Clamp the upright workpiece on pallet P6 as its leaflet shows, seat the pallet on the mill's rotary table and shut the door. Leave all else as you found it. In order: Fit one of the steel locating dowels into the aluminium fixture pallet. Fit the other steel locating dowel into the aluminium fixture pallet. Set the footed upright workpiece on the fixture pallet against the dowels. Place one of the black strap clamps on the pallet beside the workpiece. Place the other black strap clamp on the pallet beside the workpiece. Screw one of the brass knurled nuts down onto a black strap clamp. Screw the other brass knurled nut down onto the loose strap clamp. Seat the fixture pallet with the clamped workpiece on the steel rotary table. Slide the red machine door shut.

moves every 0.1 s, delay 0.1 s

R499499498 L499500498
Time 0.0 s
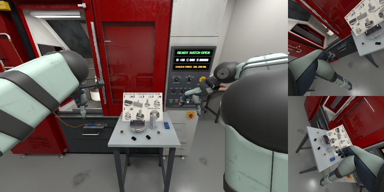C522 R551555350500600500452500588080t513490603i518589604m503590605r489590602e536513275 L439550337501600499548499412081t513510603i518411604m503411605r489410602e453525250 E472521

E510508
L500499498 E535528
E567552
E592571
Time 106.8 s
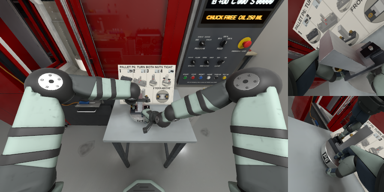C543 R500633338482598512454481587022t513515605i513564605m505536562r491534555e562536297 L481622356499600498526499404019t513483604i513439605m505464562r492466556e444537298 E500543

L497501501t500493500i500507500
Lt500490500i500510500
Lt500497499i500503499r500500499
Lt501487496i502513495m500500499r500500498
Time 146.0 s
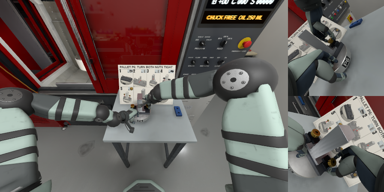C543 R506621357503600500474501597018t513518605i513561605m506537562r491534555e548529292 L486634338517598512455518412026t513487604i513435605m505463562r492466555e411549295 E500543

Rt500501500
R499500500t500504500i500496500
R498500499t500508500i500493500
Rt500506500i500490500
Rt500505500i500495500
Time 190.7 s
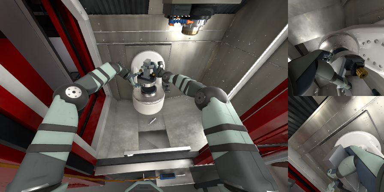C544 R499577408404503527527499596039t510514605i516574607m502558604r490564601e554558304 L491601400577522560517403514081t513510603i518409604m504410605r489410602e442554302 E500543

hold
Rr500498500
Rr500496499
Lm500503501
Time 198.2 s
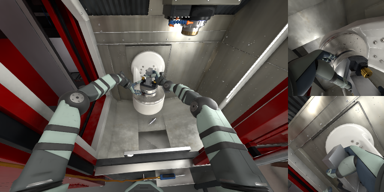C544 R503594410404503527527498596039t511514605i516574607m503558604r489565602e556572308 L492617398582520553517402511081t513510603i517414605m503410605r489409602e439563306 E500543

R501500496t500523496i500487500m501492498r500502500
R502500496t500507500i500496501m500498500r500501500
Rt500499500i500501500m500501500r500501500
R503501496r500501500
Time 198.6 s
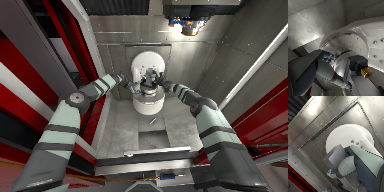C544 R504594410404503527527498596042t511512605i516576607m503559605r489566602e556572308 L492617398582520553517402511081t513510603i517414605m503410605r489409602e439563306 E500543

R503501496t500501500i500499500
Rt500502500i500499501m500500499r500502500
R503499496t499499500i500501501m500502500r500504500
R503496496t500492500i501505499m500510500r500509500
R503491495t500488499i501507498m501520500r500513500
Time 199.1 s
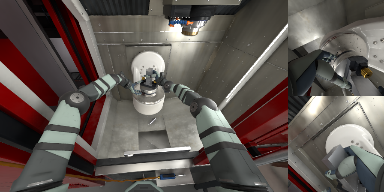C544 R504594410404504527527497596050t511508605i516581607m503561604r489568602e556573308 L492617398582520553517402511081t513510603i517414605m503410605r489409602e439563306 E500543

R504485494t501485499i502508498m501522501r500514500
R503480494t502484497i502509497m501518501r500512500
R502478496t502490498i501507497m500512500r500510500
R501476498t501497499i500502499
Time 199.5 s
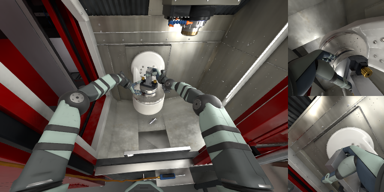C544 R505589410404504528527497596080t512492604i518589604m503583605r489584602e557567308 L491617398582520553517402511081t513510603i517414605m503410605r489409602e438563307 E500543

R502476498t500501501i499499501m500503500
R502477497
R502480496
R501484496
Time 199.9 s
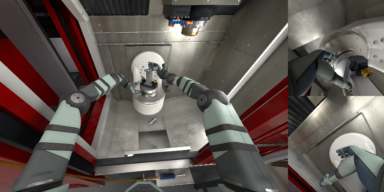C544 R506580410404504528528497596080t513489603i518590604m503590605r489590602e558560307 L492617398582520553517402511081t513510603i517414605m503410605r489409602e439564307 E500543

R501489497
R500494498
R500497498
hold
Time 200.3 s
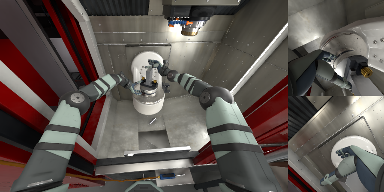C544 R506575410404504528528497596080t513489603i517588605m503590605r489590602e559558306 L491617398582520553517402511081t513510603i517414605m503410605r489409602e439564307 E500543

hold
hold
B495500500
B483500500
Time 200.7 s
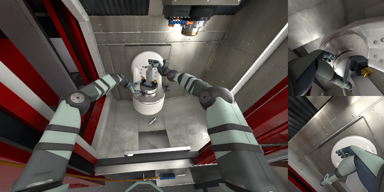C544 R506575410404504528528497596080t513489603i517588605m503590605r489590602e559557306 L492617398582520553517402511081t513510603i517414605m503410605r489409602e439564307 E500543

B467500500
B457499500
B457499500
B465499501
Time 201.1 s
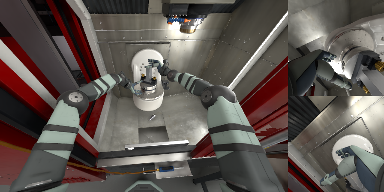C544 R506575408404504528528497596080t513489603i517588605m503590605r489590602e558556305 L493617396583520552517402511081t513510603i517414605m503410605r489409602e437562306 E500543

R492504504 L493505508 B500500501
hold
R498500501 L500502502500501500500
hold
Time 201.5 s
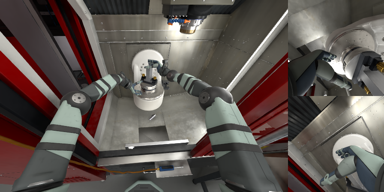C544 R506576409404505528528498596080t513489603i517588605m503590605r489590602e559558305 L493618398582520553516402512081t513510603i517414605m503410605r489409602e441564305 E500543

hold
hold
L499501499
hold
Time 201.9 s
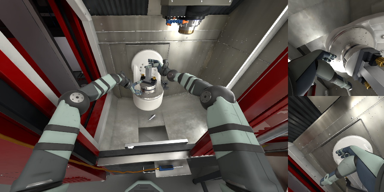C543 R506574410404504528528497596080t513489603i517588605m503590605r489590602e558557307 L492616398583520553517402510081t513510603i517414605m503410605r489409602e438563308 E500543

hold
hold
hold
hold
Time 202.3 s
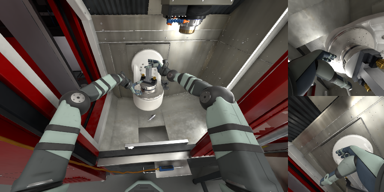C544 R506575409404504528528497596080t513489603i517588605m503590605r489590602e558557305 L493617398583520552517402511081t513510603i517414605m503410605r489409602e439563306 E500543

hold
hold
hold
R498499498 L502500498
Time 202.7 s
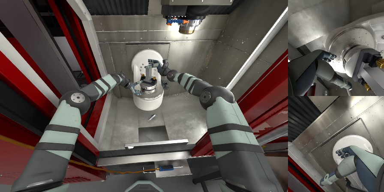C544 R506574409404504528528497596080t513489603i517588605m503590605r489590602e559557306 L492617398583520552517402511081t513510603i517414605m503410605r489409602e439563307 E500543

R496497497 L505499498500501500500
R494496498 L507499498
R492496498 L509499498500502500500
R492497498 L510499498500502500500
